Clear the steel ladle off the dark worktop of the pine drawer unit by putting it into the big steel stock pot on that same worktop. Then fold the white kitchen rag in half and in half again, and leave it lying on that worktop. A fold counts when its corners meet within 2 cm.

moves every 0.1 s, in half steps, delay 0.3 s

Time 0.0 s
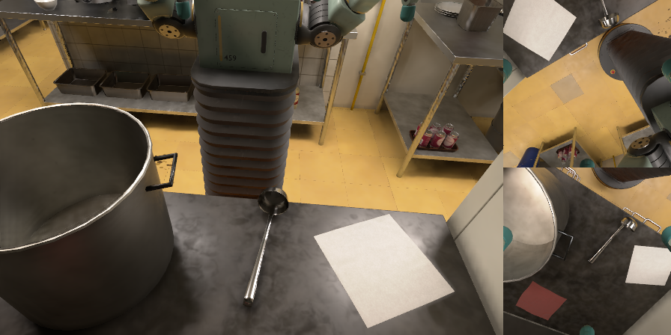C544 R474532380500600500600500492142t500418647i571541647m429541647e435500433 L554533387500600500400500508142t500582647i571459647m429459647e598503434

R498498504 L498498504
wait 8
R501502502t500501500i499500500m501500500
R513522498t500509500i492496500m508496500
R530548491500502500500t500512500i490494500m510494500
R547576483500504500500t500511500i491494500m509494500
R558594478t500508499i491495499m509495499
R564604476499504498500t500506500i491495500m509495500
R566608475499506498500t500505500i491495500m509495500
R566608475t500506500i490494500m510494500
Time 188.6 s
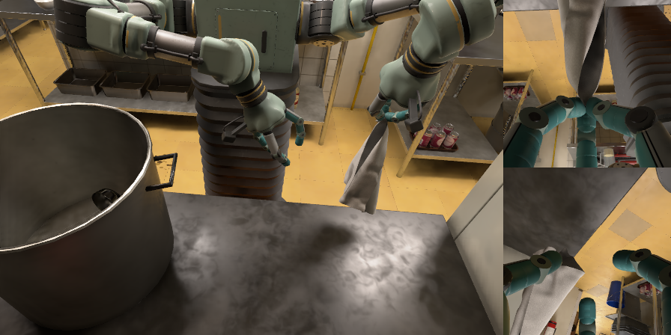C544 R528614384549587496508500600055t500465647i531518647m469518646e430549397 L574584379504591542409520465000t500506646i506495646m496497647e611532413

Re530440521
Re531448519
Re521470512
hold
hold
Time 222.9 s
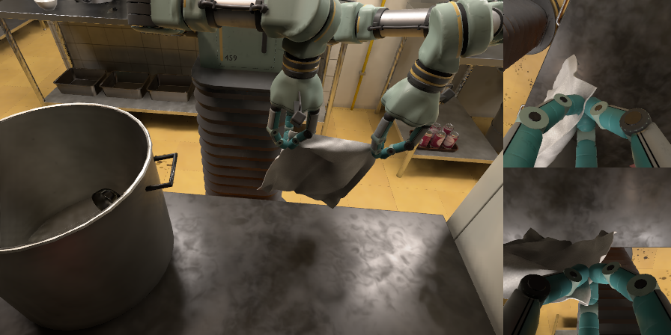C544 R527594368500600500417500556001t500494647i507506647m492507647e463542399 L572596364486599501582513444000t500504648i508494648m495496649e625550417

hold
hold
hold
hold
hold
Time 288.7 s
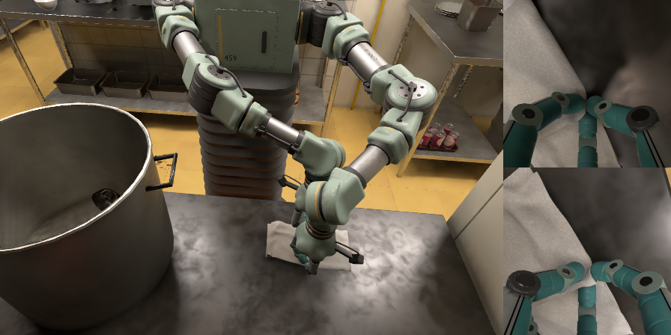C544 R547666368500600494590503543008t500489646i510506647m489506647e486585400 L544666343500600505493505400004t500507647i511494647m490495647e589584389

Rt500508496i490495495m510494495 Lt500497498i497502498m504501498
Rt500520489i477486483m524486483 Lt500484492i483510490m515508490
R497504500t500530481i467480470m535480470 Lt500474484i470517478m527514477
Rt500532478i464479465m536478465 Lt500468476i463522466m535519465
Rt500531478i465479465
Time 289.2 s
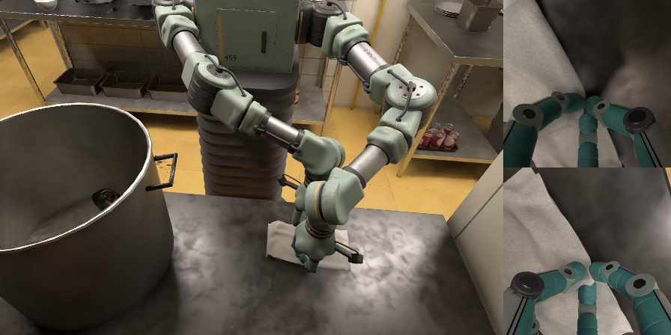C544 R547666368500600494590503543005t500489647i508505648m490506648e486584400 L544666344500600506493506400002t500507648i511494648m493497648e589584389

hold
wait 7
R497482502496500501500 L501484504503500500500
R497462502494500502500 L501464504506500498500
R497442502491500501500 L500442503509500499500
R496434505491500501500 L497432502509500499500
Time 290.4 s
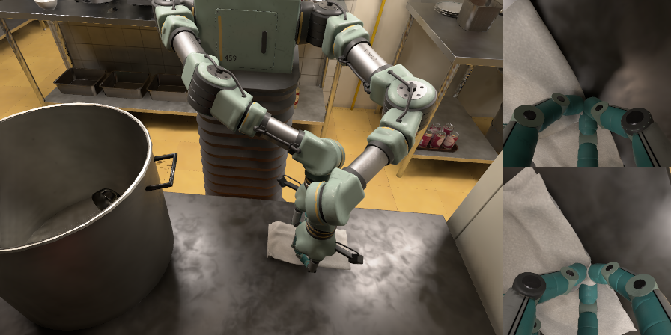C544 R546666368500600493590503542002t500491647i507505647m492506647e486584400 L544666343500600506493506400000t500504647i509493647m494497646e589584389

R496438505493500500500 L496438505507500500500
R497452507494500499500 L496452505506500498500
R498472504 L498472504
hold
hold
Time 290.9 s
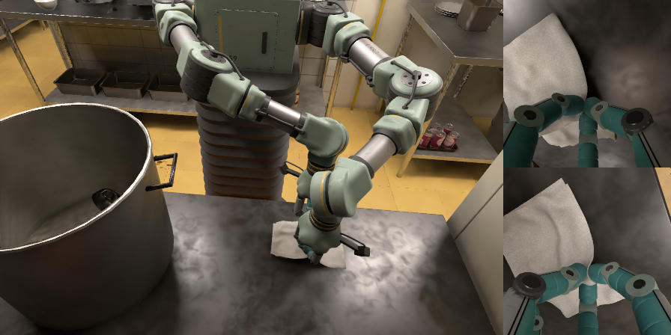C544 R546655367499599487590506542002t500491647i507505647m492506647e484575398 L544655344501599512493512401000t500504647i509493647m494498646e588578389

hold
R498496504
hold
hold
hold
hold
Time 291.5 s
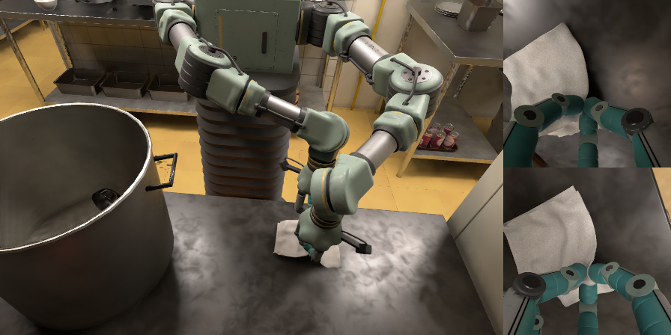C544 R546653367499599487590506542002t500491647i507505647m492505647e483573398 L545653344501599514493514401000t500504647i509493647m494498646e588576388

R498496504
R498496504
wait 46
R497494502 L500492503
R497474502500494500500 L501472502500496500500
R493448500500490500500 L503448500500490500500
R489426498500484500500 L502426496500484500500
R484418492498480501500 L503418493498480501500
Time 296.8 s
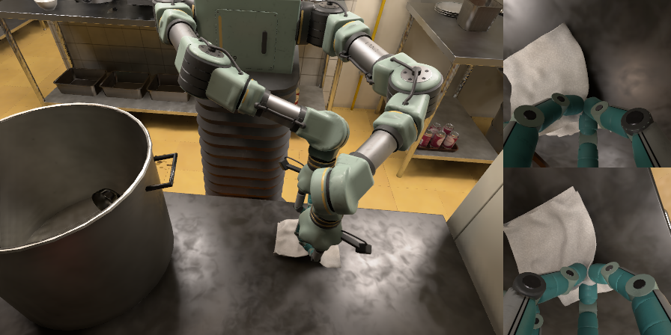C544 R546652368499599486590506542002t500491647i507505647m492506647e483573398 L545653344501599514493514401000t500504647i509493647m494498646e588575388

R479430485496474505500 L502426486496474505500
R475450479494468509500 L505444479494470509500
R472470475489466513500 L506464478492466513500
R473484473486464515500 L506474478489462515500
R473492473486462518500 L506484481486462518500
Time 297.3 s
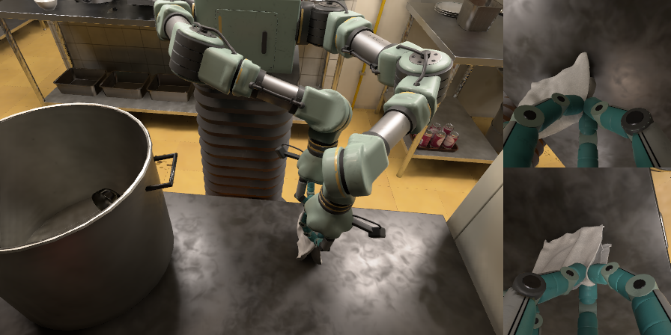C544 R544638366500599485584508553002t500491647i507505647m492505647e480563397 L545638342499599512505513401000t500504647i509493647m494497646e590568389

R472494471486460518500 L504488482484460516500
R469496468486460518500 L503490480484462516500
R469498463486462518500 L502492479486462518500
R468500462486462518500 L501494477484462519500m534519466
R469500461486462518500 L499498478486462518500
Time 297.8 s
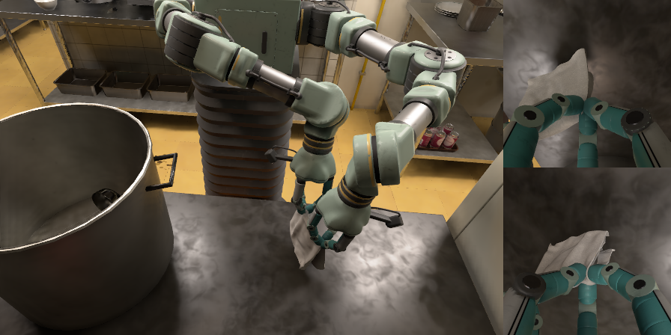C544 R539635359494597476564522574001t500491647i506505647m492505647e478558398 L547633336485599501532506405000t500504647i509493647m494497646e597569392

R471498459484462516500 L500498480486460518500
R470498458483462517500 L499498481486460518500
R470496458484462516500 L499496481486462518500
R471496457486462518500i466478466 L497498482486462518500
R473496455486462518500 L496498484486462518500
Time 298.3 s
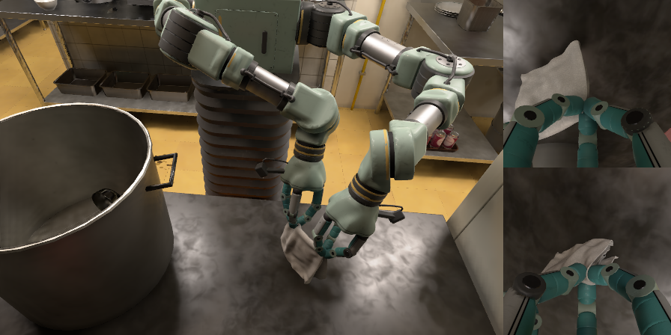C544 R532635349491592463535538585001t500491647i506505646m492504647e476556398 L547633330474595484558503419000t500504647i509493647m494497646e605574396

R473496455486462518500 L494500485486462518500
R473494455486460518500 L494500485486462518500
R474494457486462518500e474516491 L494502485484462516500
R477494458484464516500e473522490 L492502486484462516500
R479494461486466515500e476522490 L491500487486466515500
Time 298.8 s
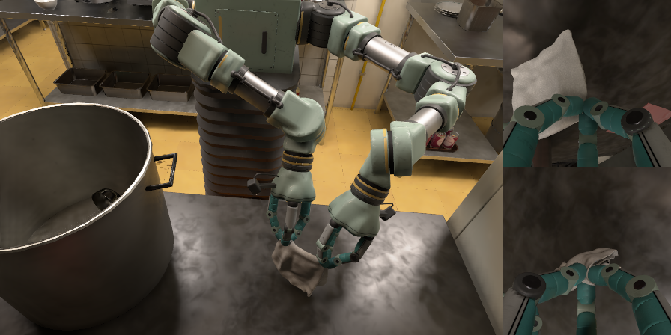C544 R526635338492586450503551586001t500491647i505506646m491504647e473556397 L547633325469588465580504440000t500504647i508493647m494497646e610579400

R484494467489472513500e485518493 L491502491489472513500
R487494475491478509500 L493500493491478511500
R491496487494488505500
hold
hold
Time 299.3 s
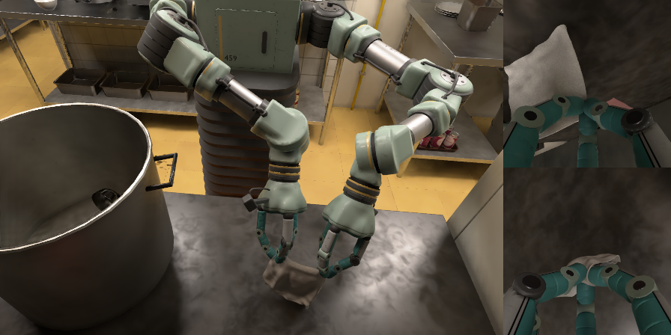C544 R522634328496580440474558577001t500491647i505506646m491504647e467558395 L545633320471580448592509463000t500504647i508493646m494497646e612585402

R498496504500500500500
hold
hold
hold
hold
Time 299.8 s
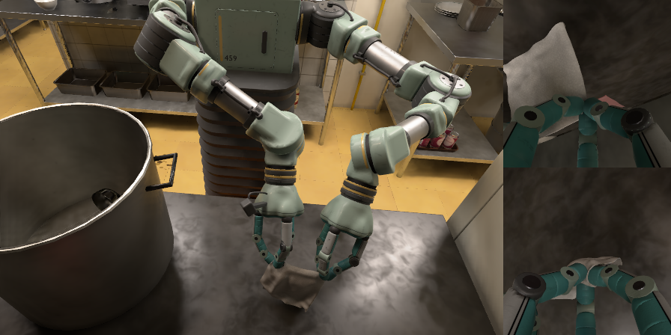C544 R521634326498578437468559574001t500491647i504506646m491503647e466558395 L545634320471578444594511467000t500504647i508493646m494497646e612586402

hold
hold
hold
hold
hold
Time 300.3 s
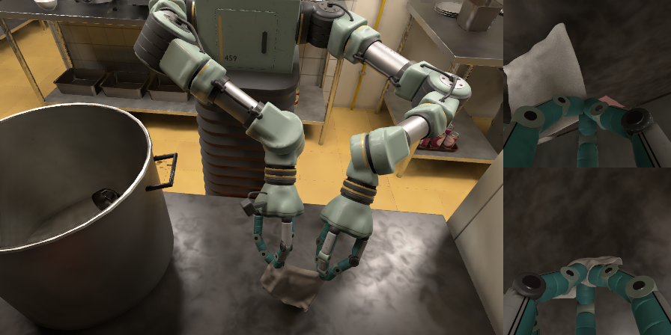C544 R521633326498578438468559575001t500491647i504506646m491503647e466558395 L545634320471578444594511467000t500504647i508493646m494497646e612586402

hold
hold
R498500504 L498500504
R501518514 L501516514
R504536526 L504536526
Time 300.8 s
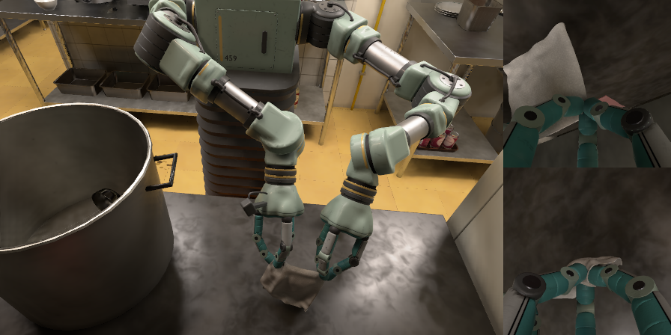C544 R521634326498578438468559575001t500491647i504506646m491503647e466558395 L545634320471578444594511467000t500504647i508493646m494497646e612586402

R509542543 L509542543
R514536557 L514536557
R516524567 L516524567
R515518573 L517518572
R515516573502500499500 L515516573502500499500
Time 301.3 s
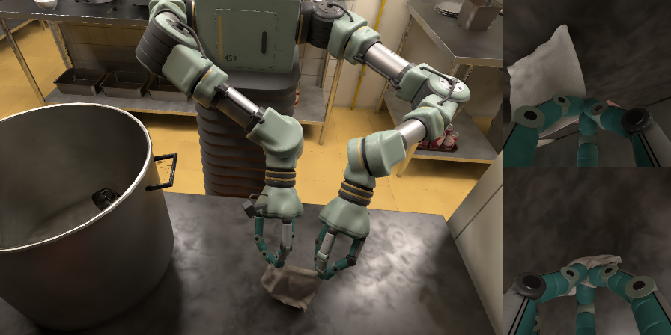C544 R522639329498578438468559575001t500492647i504506646m491503647e467560394 L546639323471578444594511467000t500504647i508493646m494497646e614589404

R515518573 L515518573e529502531
R515522568504500499500 L515520568504500499500
R513522567504500499500 L514522564504500499500
R513520555504500499500 L513520555504500499500
R508516546504500499500 L510516545503500498500
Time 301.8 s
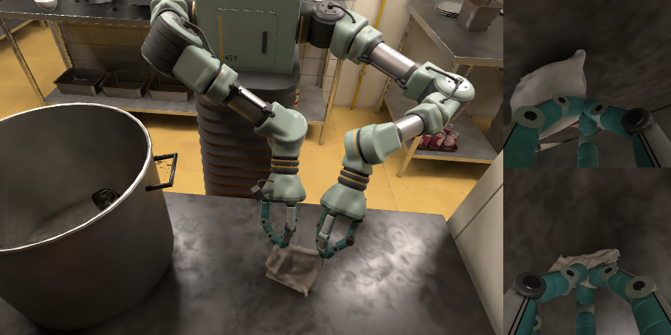C544 R526644344499578438469559575001t500492647i504506646m491503647e469559395 L550644338472578445594511468000t500504647i508493646m494497646e623592413

R505510528 L505508528
L501502514502500499500
hold
hold
hold
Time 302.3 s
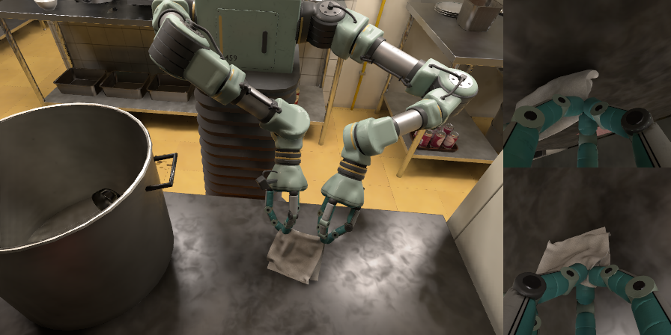C544 R529649356499580440469556576001t500492647i504506646m490503647e472561395 L553649350472580447594511468000t500504647i508493646m494497646e628593418

hold
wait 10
R501510519506500498500 L501510519506500498500
R506524535512500496500 L506526535512500496500
R511536549518500494500 L511538549518500494500
R513540555523500494500i468478467 L513540555523500494500
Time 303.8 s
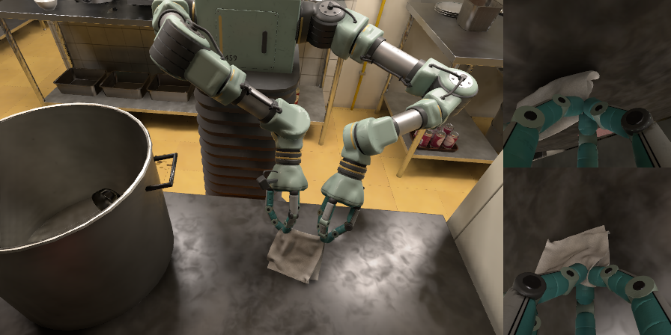C544 R529649356499580441469556577001t500492647i504506646m490503647e472561396 L553649350472580447594511468000t500504647i508493646m494497646e628593419

R512538558527500493500 L512538558527500493500
R512536558529500492500e492532496 L511534556530500493500e500492497
R513530555533500491500 L511530553533500491500
R512524551535500490500 L512526551535500490500
R508518541530500491500 L509520543530500491500
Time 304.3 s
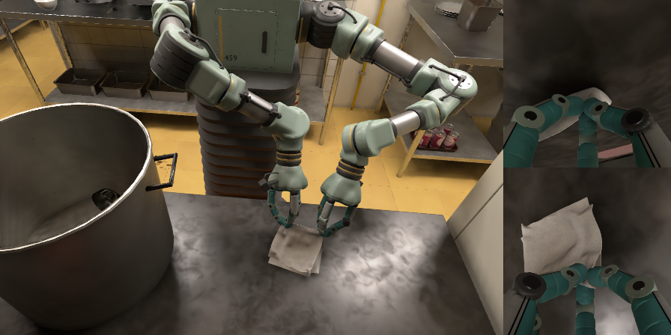C544 R531657366502588452471546584001t500492647i504506646m490503647e471566395 L556657360476588459595512470000t500504647i508493646m494497646e629594420

R506512533524500492500 L506512535524500492500
R502506520 L504506522515500497500
R501500512
R499498506502500499500
hold
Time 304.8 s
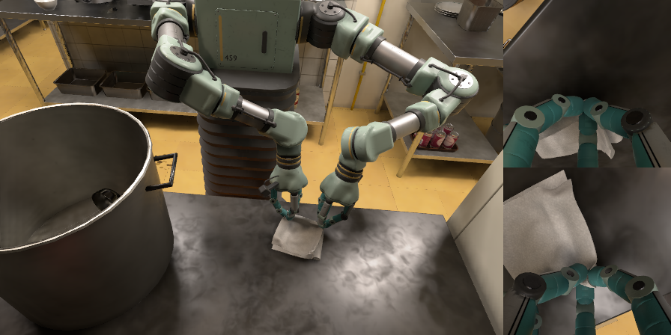C544 R534663377508596474473527592001t500492647i504506646m490503647e468573393 L558664371481596481595513473000t500504647i508493646m494497646e628592418

hold
hold
hold
hold
R498500501
hold
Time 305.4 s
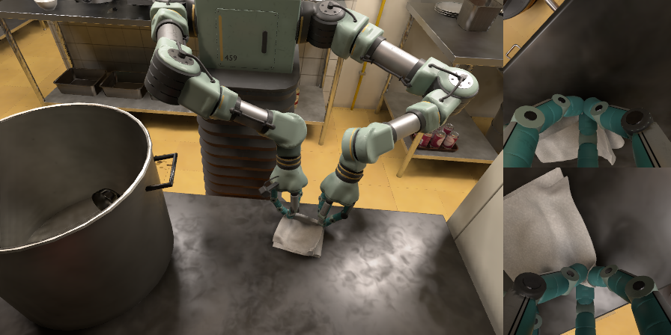C544 R535664378509597477473525593001t500492647i504506646m490503647e467573393 L559664372482597484595514473000t500504647i508493646m494497646e628592418

hold
R497496502
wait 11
Rt500527481i471480471m535482469 Lt500473479i469520471m532517470
R496496505t500509491i488490487m518492485 L500494503t500492491i485511487m515507487
R496494508t500486499i513504499m493506498 L502492506t500517499i509497498m490493498
R494490509t500476501i524511501m482513500 L505490506t500528501i520490501m479486501
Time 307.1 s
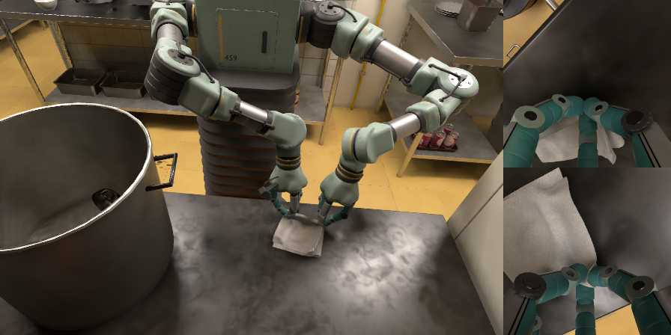C544 R534664378509597477473525593001t500492647i504506646m490503647e467574393 L559664372482597484595514473000t500504647i508493646m494497646e628592418

R494476509503500500500t500475502i526513502m479515501 L505482506500504497500t500527501i522488501m476483502
R495462506505502504500t500486501i517509502m485510501 L502472506502506496500t500515500i515492502m484490502
R489448498510504503500t500496500i506503500m494503500 L501458504504510492500i505497500m494497500
R482444486512504503500t500501500m499500500 L502450503506514491500t500500501
R471456469512506503500i499500500 L504444502506516491500
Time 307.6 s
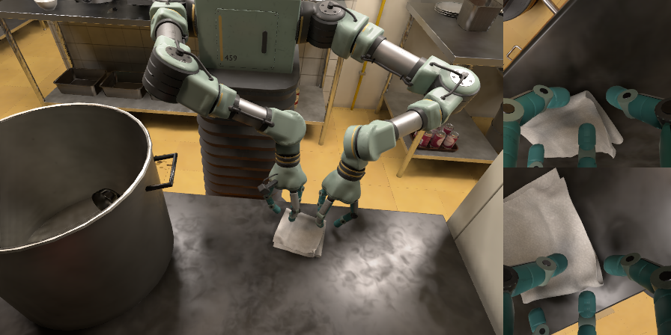C544 R534661379508597478473524593045t500468647i526515646m474515646e466572393 L560662372482597484595513472045t500532647i526485646m474485646e628591419

R463474455512504503500 L507444500507516490500t500499500
R457488447510504503500 L514446495506516488500
R456496443510504503500 L519448492506516488500
R456500443510504503500 L523450488506516488500
R457504444510504503500 L525452487506514491500
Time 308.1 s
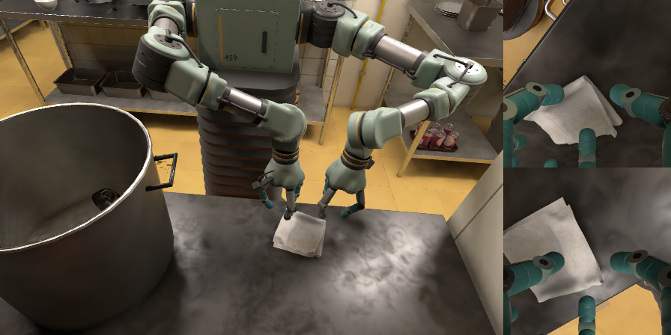C544 R529653373505599486476515596050t500467647i528517646m471516646e463566393 L561651373487599490592508462050t500533647i528483646m471484646e628585416

R457508444510506503500 L528454485506514491500
R460514445510504503500 L528456485506514491500
R461518446510504503500 L528458485506514491500
R464522450508504501500 L525462487506514491500
R471520459507504503500 L519466489504512492500
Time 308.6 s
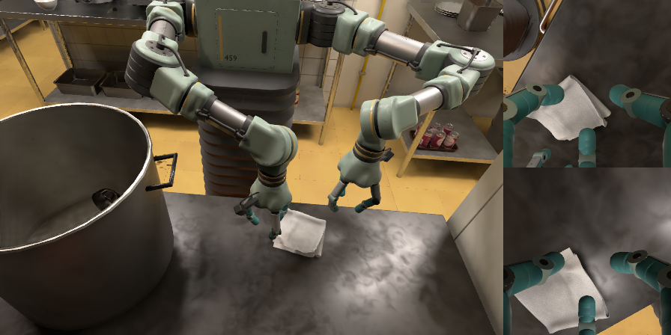C544 R519654359502600494479506598050t500467647i528517646m471516646e459569392 L567641369494600496588503452049t500532646i528483646m471484646e627577415

R477516468504502502500 L514474492503508493500
R486508483503502500500 L508482497
L503490500500502497500
hold
hold
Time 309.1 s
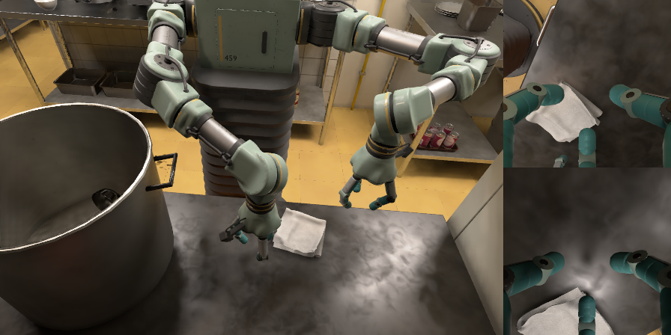C544 R513659349500600500482500598050t500467647i528517646m471516646e461576392 L573634366500600500583500444049t500532646i528483646m471484646e626571413

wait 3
R498496504
hold
hold
R495482511500512500500 L480510490500504500500
R491466519500526500500 L460524472500506500500
R489452525498538501500 L437538457500510500500
R487452527500542500500 L425544448500512500500e424520436
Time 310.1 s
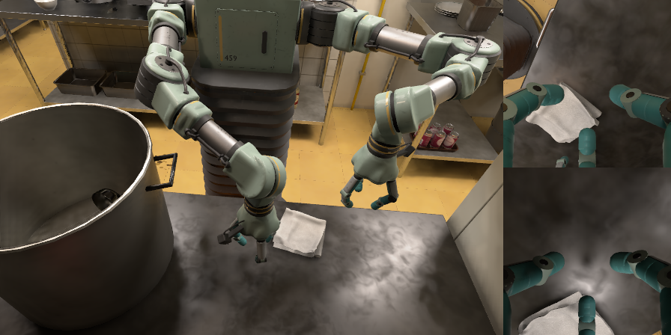C544 R513659349500600500482500598050t500467647i528517646m471516646e461577392 L573634366500600500583500444049t500532646i528483646m471484646e625570413

R489452525500540500500 L417546444500514500500
R489454525500538500500 L418548441500514500500
R491460521500532500500 L418548441498512501500
R493470517500524500500 L420550444497512500500
L431552451497512500500
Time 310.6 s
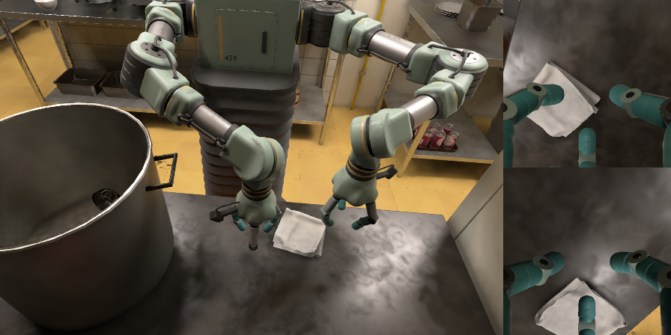C544 R511651353500600500508500600050t500467647i528517646m471516646e456569392 L560642356500600500578500438049t500532646i528483646m471484646e613574402

R497492507 L444556464
L466552477498506501500
L481548491
L493536497
R499496506 L497528502
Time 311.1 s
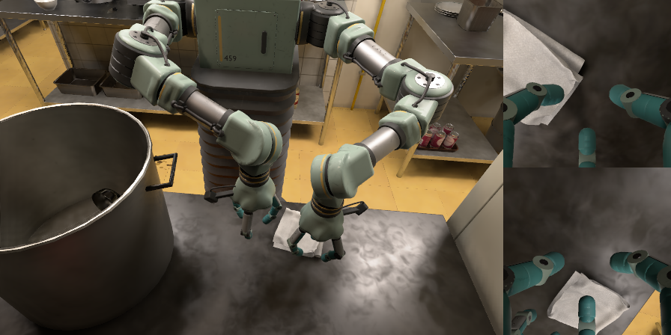C544 R510645356500600500524500597050t500467647i528517646m471516646e453565392 L544654344500600500572500431049t500532646i528483646m471484646e595581391

hold
L498506504
hold
hold
hold
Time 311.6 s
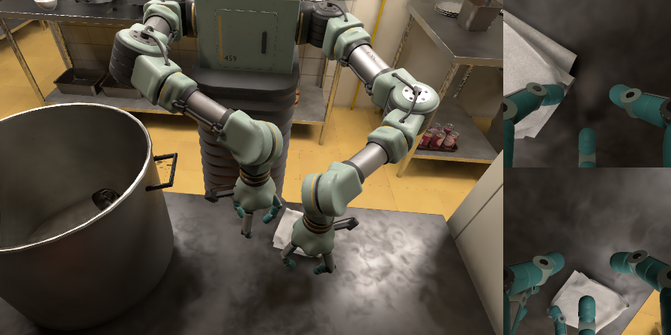C544 R510645356500600500524500597050t500467647i528517646m471516646e453564392 L542663342500600500571500430049t500532646i528483646m471484646e591587390

L504496502
L509496499
L513498498
L513498498
L513502498
L512504499
